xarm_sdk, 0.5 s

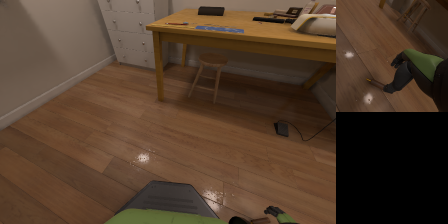R 134 -516 149, 1 -1 -100, 99 15 1, 67, tips 15 6 125, 21 88 125, 4 88 125, -13 89 122. Base. Head 5 48. Camera 129 6 933, 67 6 -74, 9 -100 0
arm.set_servo_cartesian([134.2, -516.2, 148.6, 179.7, 0.6, 98.9])
arm.set_gripper_position(594)
arm.move_thumb(14.7, 6.0, 124.7)
arm.move_index(20.6, 87.9, 125.5)
arm.move_middle(4.2, 88.3, 125.3)
arm.move_ring(-12.7, 89.0, 121.6)
base.move(0.0, 0.0, 0.0)
head.move(4.9, 48.0)

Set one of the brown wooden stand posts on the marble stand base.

arm.set_servo_cartesian([134.3, -516.5, 98.4, 180.0, 0.0, 99.2])
arm.set_gripper_position(596)
arm.move_thumb(14.9, 5.6, 124.7)
arm.move_index(20.6, 87.2, 125.5)
arm.move_middle(3.7, 88.0, 125.2)
arm.move_ring(-12.7, 89.2, 121.6)
head.move(5.0, 48.1)
